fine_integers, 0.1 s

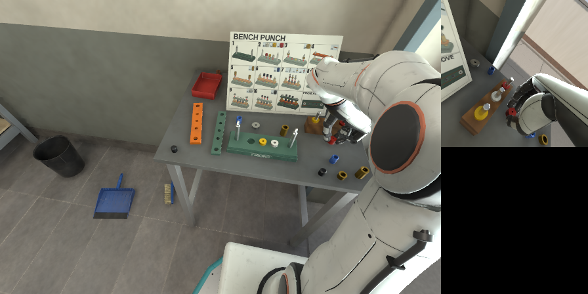R 581 -139 39, 1 0 -100, 18 -98 0, 16, tips 21 47 177, 34 84 178, 9 84 178, -14 57 86, -30 57 78. Base. Camera 16 171 597, 62 12 -78, 19 -98 0
58050,-13945,3941,-31266,-2779,-88,1558,2129,4723,17660,3384,8429,17823,866,8393,17796,-1372,5713,8609,-2959,5702,7794,0,0,0

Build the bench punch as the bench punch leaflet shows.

57646,-13138,7570,-31200,-3460,18,44,2231,5774,17358,3286,7881,17652,859,7944,17616,-1372,5821,8202,-2975,5778,7574,0,-1,2
